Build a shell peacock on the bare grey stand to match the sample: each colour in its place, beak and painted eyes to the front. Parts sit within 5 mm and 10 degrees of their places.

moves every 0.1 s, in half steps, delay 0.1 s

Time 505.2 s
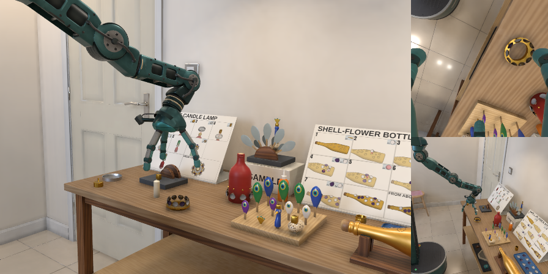C510 R475565511500600500565500576148t500416653i573542653m427542653e438483488

hold
R507500499502500496500t500506500i495497500m505497500
R517500498506502494500t500512500i490494500m510494500
R517500498506502494500t500511500i490494500m510494500
Rt500508500i491495500m509495500
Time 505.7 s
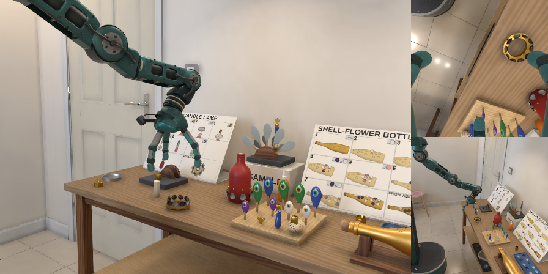C510 R478565510503600503566496575130t500427653i563537653m437537653e437485486

Rt500506500i491495500m509495500
Rt500505500i491495500m509495500
R500500500t500506500i491495500m509495500
Rt500507500i491495500m509495500
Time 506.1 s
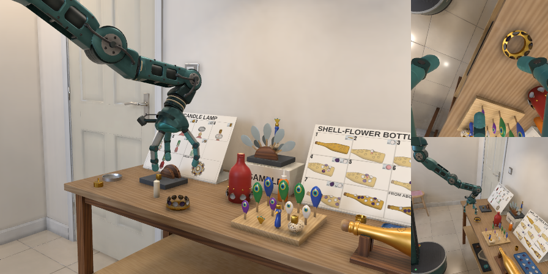C510 R478565510504600503566495575108t500434653i553530653m447530653e437485486

Rt500508500i490494500m510494500
Rt500508500i490494500m510494500
Rt500508500i490494500m510494500
Rt500508500i490494500m510494500
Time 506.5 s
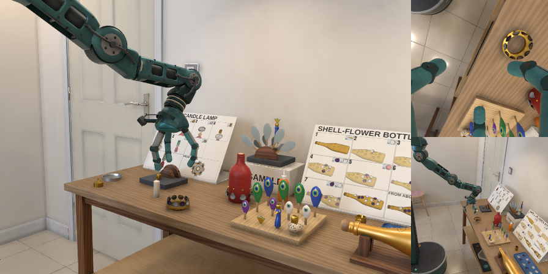C510 R478565510504600503566495575083t500445653i541524653m459524653e437485486

Rt500508500i489494500m511494500
Rt500510500i489494500m511494500
Rt500512500i495497500m505497500
Rt500512500i496498500m504498500
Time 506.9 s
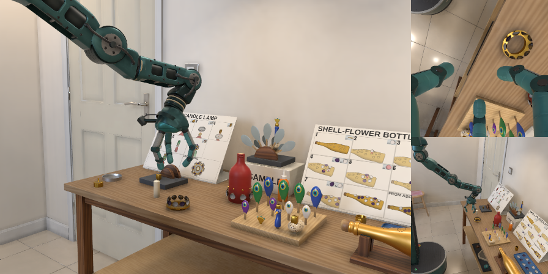C510 R478565510504600503566495575057t500457653i529517653m471517653e437485486

Rt500506499i497498499m503498499
Rt500508498i488493496m512493496
Rt500504500i499500500m501500500
R508500502502500496500t500504499i497498499m503498499
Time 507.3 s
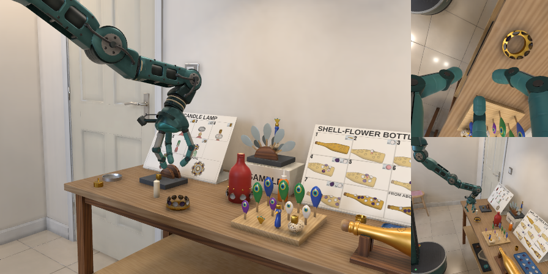C510 R478565510504600503566495575039t500467652i522513651m478513651e437485486

R525500504508502489500t500501501i505503502m495503502
R544496498515508481500i504502501m496502501
R558488488518518475500
R569476473522532471500
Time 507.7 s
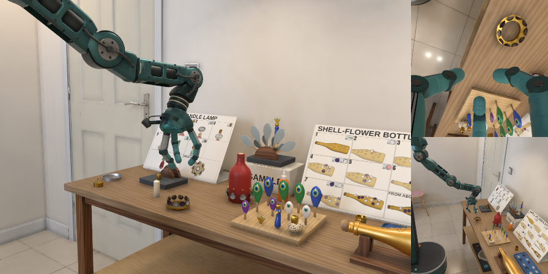C510 R487564510517598511569480569045t500468653i527515652m473515652e436490481

R576468459526544468500
R576462447527554471500
R568458441527560476500
R556456433526562482500
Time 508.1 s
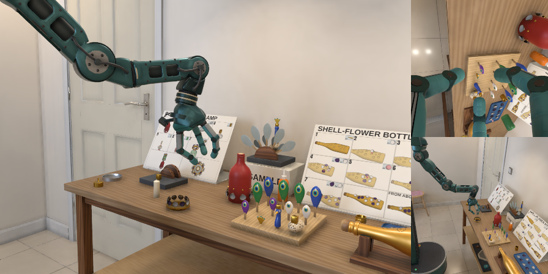C510 R504555499543589517582454532046t500468653i527516653m473516653e433498469

R547452428528564485500
R538450425528564490500
R531452421529564493500
R524450420530562495500
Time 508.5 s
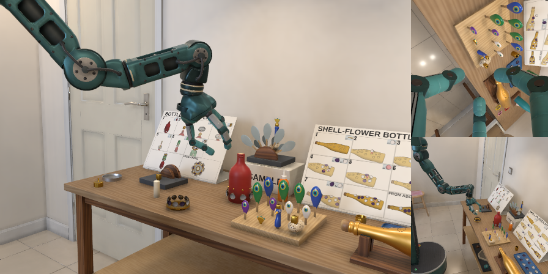C510 R513544482557581510581445480046t500468653i527516653m473516653e432502458

R519448417532562499500
R514446414534562500500
R506448412535562503500
R498448410536560505500
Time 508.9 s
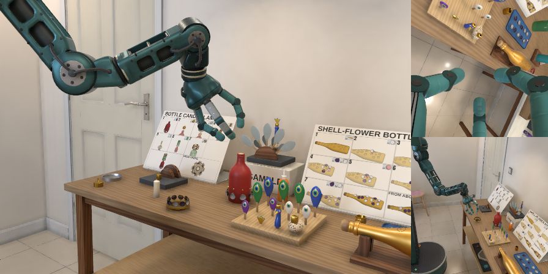C510 R516533463560580502560457433046t500468653i527516653m473516653e431504448

R493446410535558507500
R487448409534554509500
R484450407532552508500
R479452407531550510500
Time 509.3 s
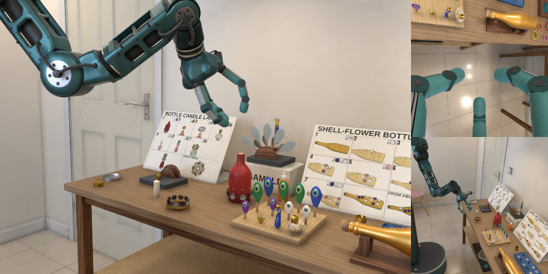C510 R513521443556583499527481406046t500468653i527516653m473516653e430504437

R476454408530550511500
R475456407528548511500
R473460406526544511500
R474464409523540512500
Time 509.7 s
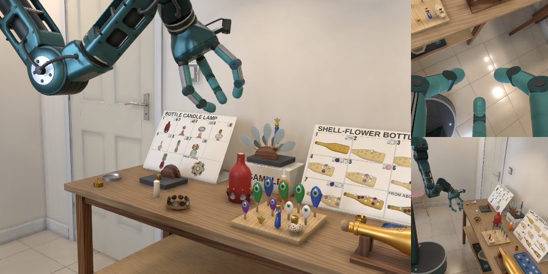C510 R507512423548588499493503400046t500468653i527516653m473516653e429502426

R475466414520536513500
R486470424515530510500
R499468434512524504500
R508472447507516499500
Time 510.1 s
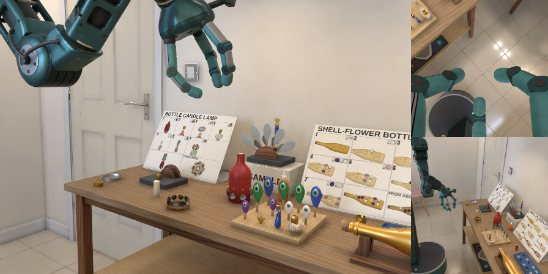C510 R504504406542591501469515406046t500468653i527516653m473516653e431497415

R509480466503508499500
R505490482
hold
hold
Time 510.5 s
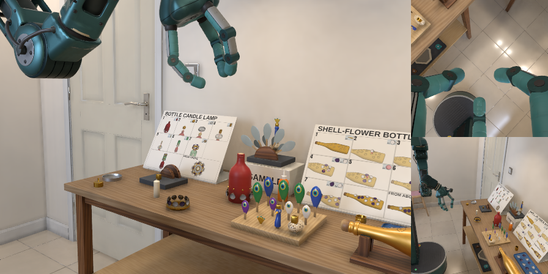C510 R505502401543590501466517407046t500468653i527516653m473516653e432494412

hold
hold
B500500499
B500500494
B500500485
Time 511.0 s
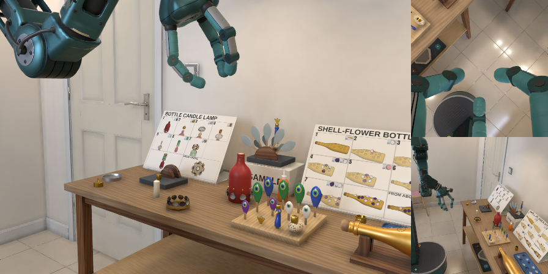C510 R505502401543590500466516407046t500468653i527516653m473516653e432494412

B500500474
B500500464
R499500497 B500500454
B500500446
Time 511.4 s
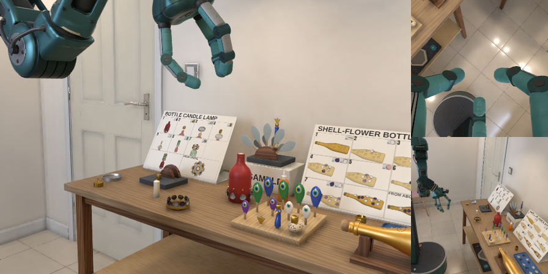C510 R501502389542590496458516411046t500468653i527516653m473516653e429494405

R499498497 B500500439
B500500434
R498500499 B500500428
B500500424
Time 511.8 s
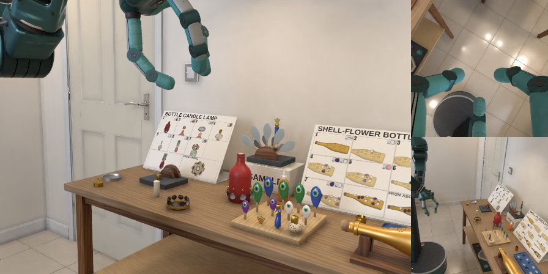C510 R491501364541590488442516421046t500468653i527516653m473516653e423494393

B500500422
B500500421
B500500421
B500500423
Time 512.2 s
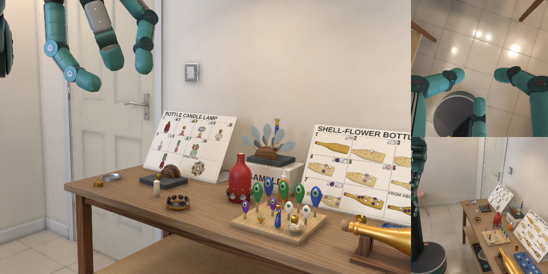C510 R471502336537590479424516437046t500468653i527516653m473516653e412494381

B500500426
B500500430
B500500436
B500500443
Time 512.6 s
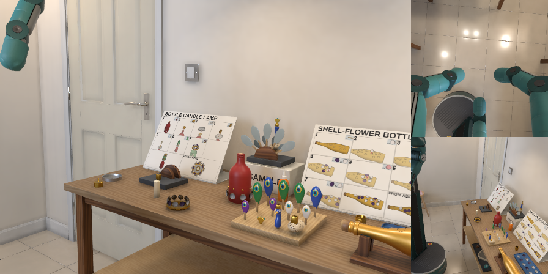C510 R448502316532590471412516455046t500468653i527516653m473516653e401494373

B500500450
R502500501 B500500459
B500500469
B500500478
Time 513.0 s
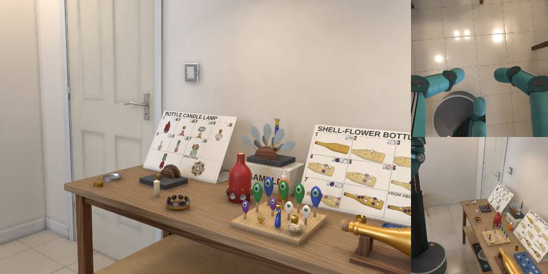C510 R431502306527590467407517468046t500468653i527516653m473516653e393494369

R504500502 B500500488
B503500497
B510500501
B521500501
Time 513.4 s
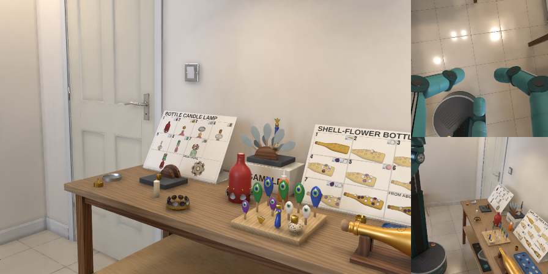C510 R428502304526590466406517471046t500468653i527516653m473516653e394494369

R506500501 B533500500
B543500500
B552500499
B558500499
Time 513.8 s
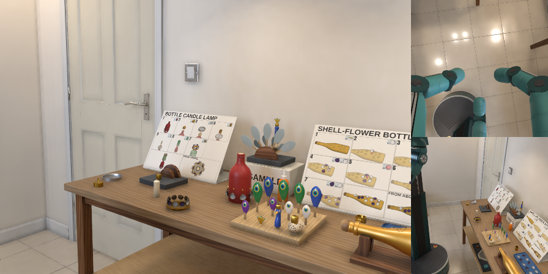C510 R443501303526590466406517471046t500468653i527516653m473516653e411494368

B562500499
B565500499
R500500500 B566500499
B564500499
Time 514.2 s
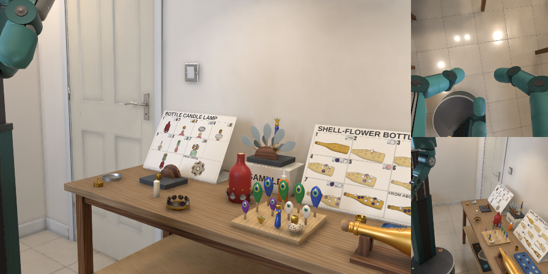C510 R471501301526590466406516471046t500468653i527516653m473516653e440494366

B560500499
B554500499
B547500499
B538500499
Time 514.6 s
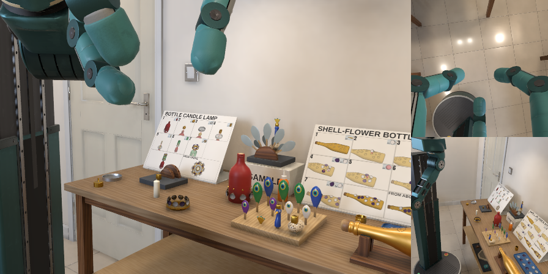C510 R497502299526591466406516471046t500468653i527516653m473516653e463494364

B528500499
B516500500
hold
B500500505
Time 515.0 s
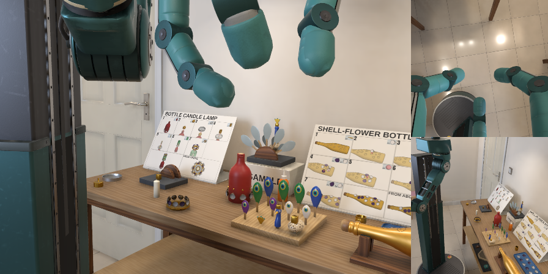C510 R507502298525591466405516472046t500468653i527516653m473516653e472494364

B499500511
B500500517
B500500523
R508502502 B500500530
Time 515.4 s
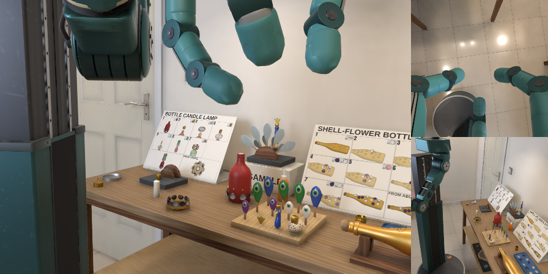C510 R510501301527590467407517468046t500468653i527516653m473516653e474494365

B500500536
B500500541
R497498501 B500500547
B500500552
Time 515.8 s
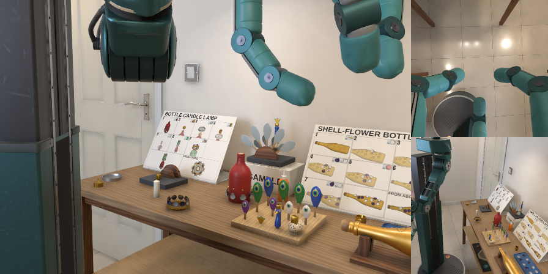C510 R525502309531590470411516458046t500468653i527516653m473516653e482495369

B500500557
R504500502 B500500561
B500500565
B500500569
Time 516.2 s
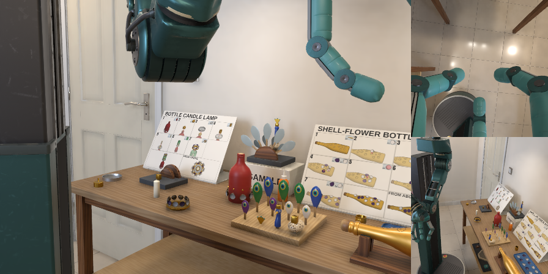C510 R545502324535590476420516442046t500468653i527516653m473516653e492495376

B500500573
B500500576
B500500579
R502500501 B500500581
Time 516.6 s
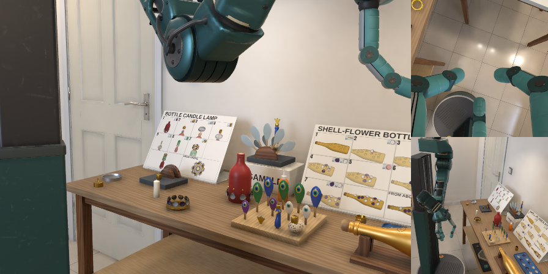C510 R565502349540590485435516426046t500468653i527516653m473516653e502495387

B500500582
B500500583
B500500585
B500500585
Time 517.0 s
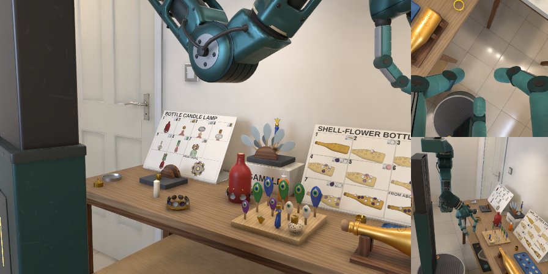C510 R580502381542590495455516412046t500468653i527516653m473516653e510495402

B500500584
B500500583
B500500583
B500500581
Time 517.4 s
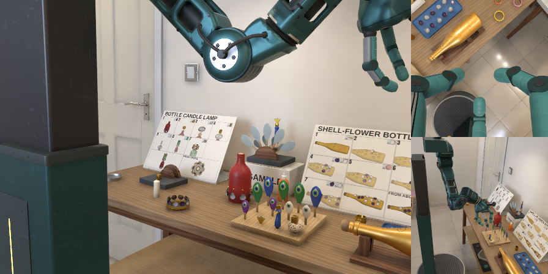C510 R587502416542590506479516404046t500468653i527516653m473516653e514495419

B500500578
B500500575
B500500572
B500500569
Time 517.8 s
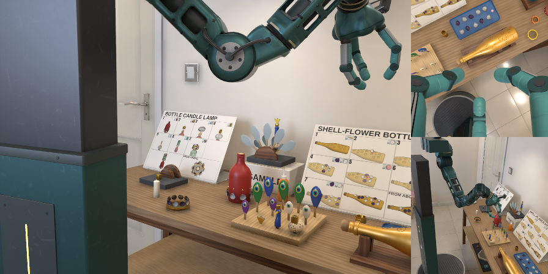C510 R586502449540590516502516401046t500468653i527516653m473516653e514495434

B500500565
B500500560
B500500556
R499500497 B500500550
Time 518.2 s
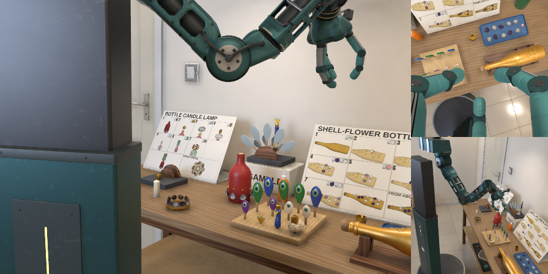C510 R579502475536590523522516404046t500468653i527516653m473516653e511495446

B500500545
B500500539
B500500534
B500500528
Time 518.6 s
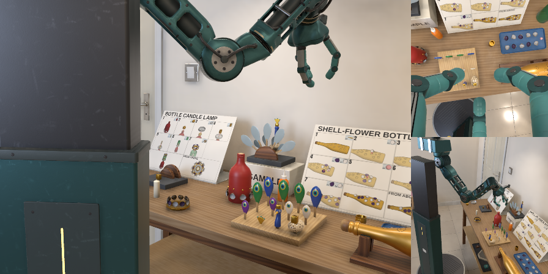C510 R571502492532590528534516407046t500468653i527516653m473516653e508495454

B500500522
R501500498 B500500515
B500500509
hold
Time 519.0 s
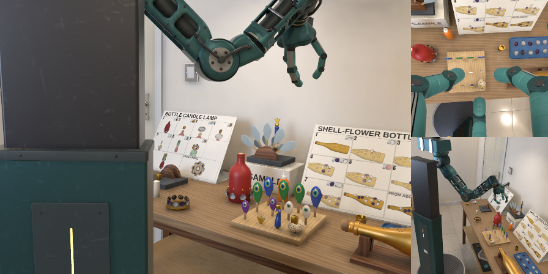C510 R567502499531590530540516410046t500468653i527516653m473516653e506495457

hold
hold
R500502500
R500510500e500510500
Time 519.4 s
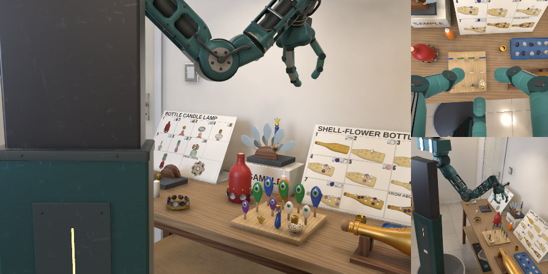C510 R567502499530590530540516410046t500468653i527516653m473516653e506495457

R500524500e500524500
R500536500e500538500
R500548500e497546501
R500554500e496548500
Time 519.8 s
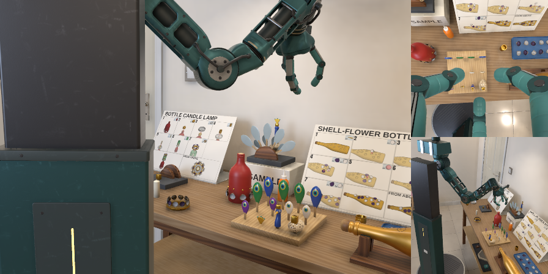C510 R567510499530590530540516410046t500468653i527516653m473516653e506502457

R500546500e497544501
R497542501e499542502
R497540501e499542502
R499540502e500542500
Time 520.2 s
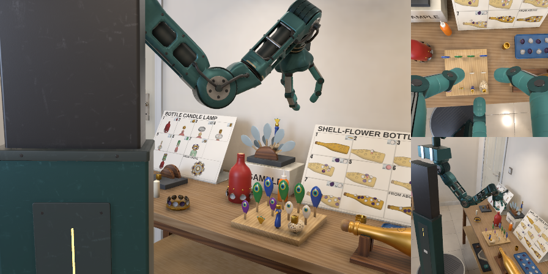C510 R566520499530590530540516410046t500468653i527516653m473516653e505512457

R500540500e502540501
R500540500e500540500
R500538500e500538500
R500534500e502536501
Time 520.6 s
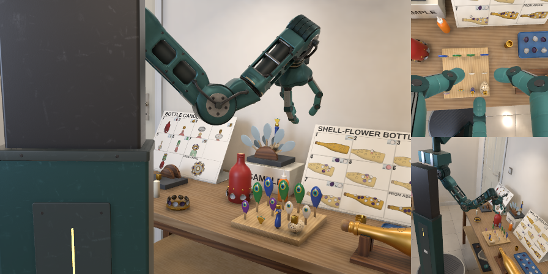C510 R567529500530590530540516410046t500468653i527516653m473516653e505521457

R500522500e506530501
R500508500
hold
hold
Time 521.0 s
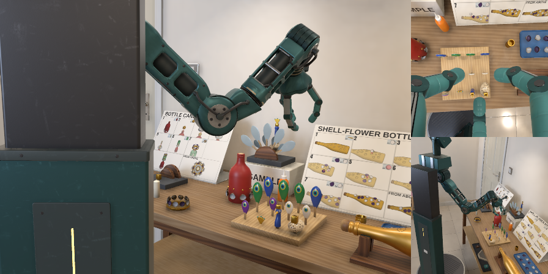C510 R567531500531590530540516410046t500468653i527516653m473516653e506524457

hold
hold
R499512497
R498526492499500502500
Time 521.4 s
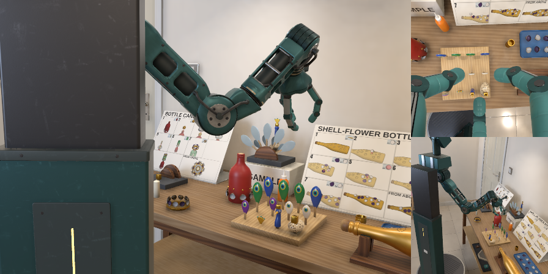C510 R567532499530590530540516410046t500468653i527516653m473516653e506525457

R498548483494500506500
R497566476491500509500
R497586471486498513500
R497596467482498517500
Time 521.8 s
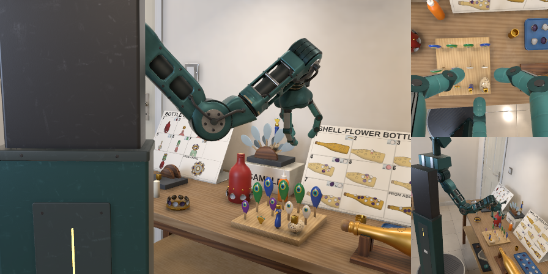C510 R566546494524594524539513409046t500468653i527516653m473516653e503528455

R496602464479498518500
R496602464479498518500
R496600464478500520500
R495596463479500518500
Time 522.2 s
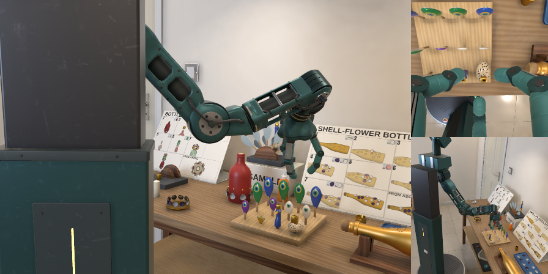C510 R564569486509599509539505408046t500468653i527516653m473516653e503528455

R496588469484498514500
R497578476490498510500
R498554487494500506500
R500532496
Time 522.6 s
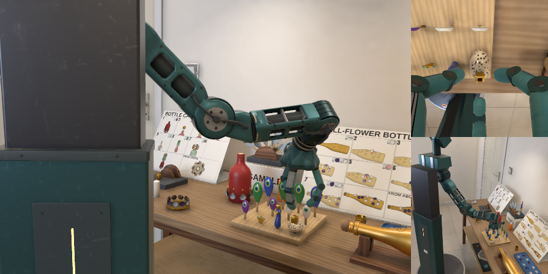C510 R563586480500600500540501408046t500468653i527516653m473516653e505526454

R500514500498500499500
hold
hold
hold
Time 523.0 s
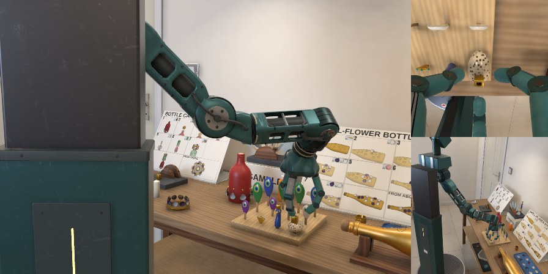C510 R563588480500600500540500408046t500468653i527516653m473516653e505526455

R499512502
R499524502
R501528503
R501526503
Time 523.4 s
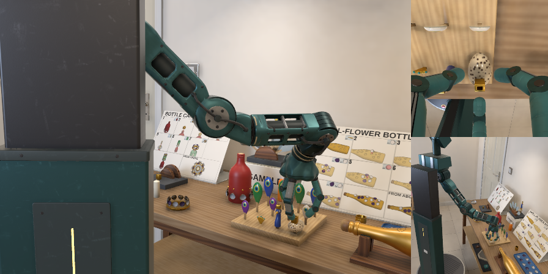C510 R563592481500600500540500408046t500468653i527516653m473516653e506525455

R502516501
hold
R500500500
Rt500503500i497499500m503499500
Rt500506500i496497500m504497500
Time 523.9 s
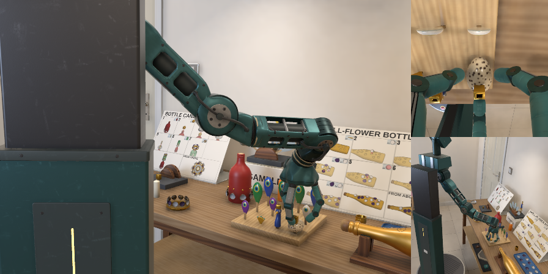C510 R564594481500600500540500408046t500468653i527516653m473516653e506524455

Rt500506500
Rt500506500i495497500m505497500
Rt500506500i495497500m505497500
Rt500506500i495497500m505497500
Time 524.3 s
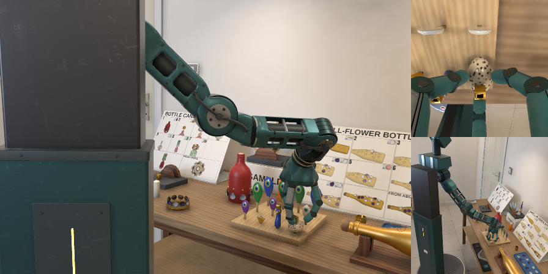C510 R564594481500600500540500408033t500476653i522513653m478513653e506525455

Rt500506500i495497500m505497500
Rt500506500i495497500m505497500
Rt500506500i495497500m501500500
Rt500506500i495497500
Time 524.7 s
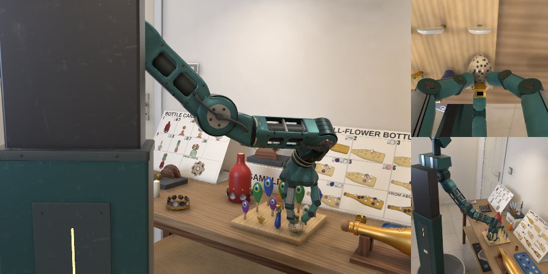C510 R563594481500600500540500408020t500484653i516509653m482510653e506525455

Rt500506500i495497500
Rt500506499i495497499
Rt500501499i495497499
Ri495497499
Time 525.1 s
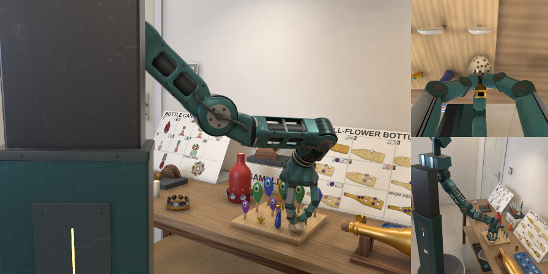C510 R564594481500600500540500408013t500490653i510506653m481511653e506524455

Rt500501500i499500500m502499499
Rt500505498i496497497m507496497
Rt500509496i491495494m512493494
R500498500t500509496i490494494m513492494
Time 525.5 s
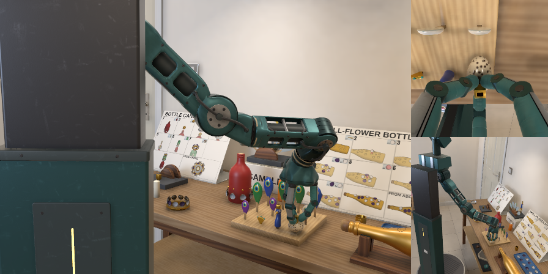C510 R564594481500600500540500408011t500491652i509505652m481511653e506525455

R500488500
R500472500m514492494
R497448501
R493428505i491495495m514492493
